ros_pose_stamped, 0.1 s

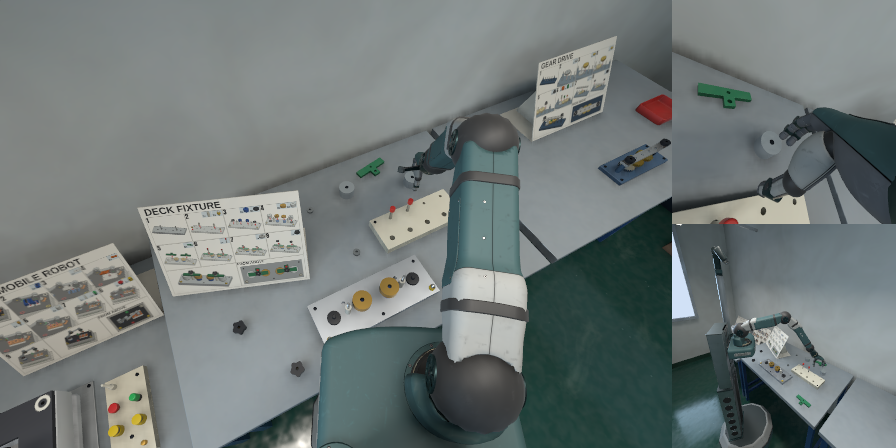R 726 -75 108, -1 0 -100, 99 -14 -1, 69, tips 16 5 125, 24 89 125, 6 89 125. Base. Head 2 58. Camera 9 175 947, 53 2 -85, 3 -100 0
pose: {position: {x: 0.7264, y: -0.0754, z: 0.1078}, orientation: {x: -0.754, y: -0.657, z: 0.001, w: 0.003}}
gripper: {position: 0.0685}
thumb: {thumb_x: 0.0156, thumb_y: 0.0050, thumb_z: 0.1246}
index: {index_x: 0.0237, index_y: 0.0886, index_z: 0.1252}
middle: {middle_x: 0.0062, middle_y: 0.0886, middle_z: 0.1253}
base: {forward: 0.0000, left: 0.0000, turn_left: 0.000}
head: {pan: 0.032, tilt: 1.013}

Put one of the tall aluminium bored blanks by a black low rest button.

pose: {position: {x: 0.7739, y: -0.0819, z: 0.0877}, orientation: {x: -0.755, y: -0.656, z: -0.001, w: -0.003}}
gripper: {position: 0.0689}
thumb: {thumb_x: 0.0156, thumb_y: 0.0047, thumb_z: 0.1246}
index: {index_x: 0.0237, index_y: 0.0887, index_z: 0.1252}
middle: {middle_x: 0.0062, middle_y: 0.0887, middle_z: 0.1253}
base: {forward: 0.0001, left: 0.0000, turn_left: 0.000}
head: {pan: 0.032, tilt: 1.011}
